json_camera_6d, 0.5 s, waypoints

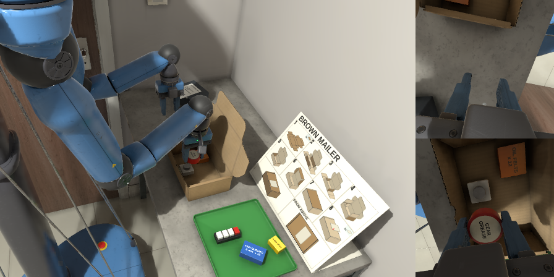R -51 59 1152, -13 67 73, 92 -19 34, 48. L -145 -109 1270, -6 78 62, -92 19 -34, 40. Base. Camera 1726, 9 -74 -66
{"right": {"position": [-0.051, 0.059, 1.152], "rotation": [-0.367, -0.714, 0.596, 0.921, -0.189, 0.341], "gripper": 0.048}, "left": {"position": [-0.145, -0.109, 1.270], "rotation": [0.382, 0.590, -0.711, -0.922, 0.191, -0.337], "gripper": 0.040}, "base": [0.000, 0.000, 0.000]}

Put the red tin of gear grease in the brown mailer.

{"right": {"position": [-0.087, 0.042, 1.243], "rotation": [-0.366, -0.718, 0.592, 0.921, -0.188, 0.341], "gripper": 0.039}, "left": {"position": [-0.145, -0.109, 1.271], "rotation": [0.382, 0.589, -0.712, -0.922, 0.191, -0.337], "gripper": 0.040}, "base": [0.000, 0.000, 0.000]}
